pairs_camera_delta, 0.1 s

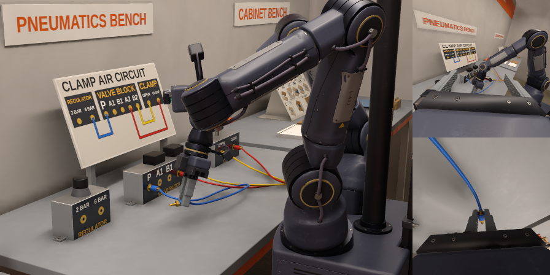R -58 166 1529, -25 97 -3, 41 8 -91, 15. L -17 -91 1198, -8 -16 98, 100 -7 7, 110. Base. Camera 587, 0 -97 -23

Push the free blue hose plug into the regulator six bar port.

R: position x=-27 y=+2 z=-10 rotation rx=-1.0 ry=+9.1 rz=+2.6 grip=-15 | L: position x=+0 y=+0 z=+0 rotation rx=+0.0 ry=+0.0 rz=+0.1 | base forward=+0 left=+0 turn_left=+0.0
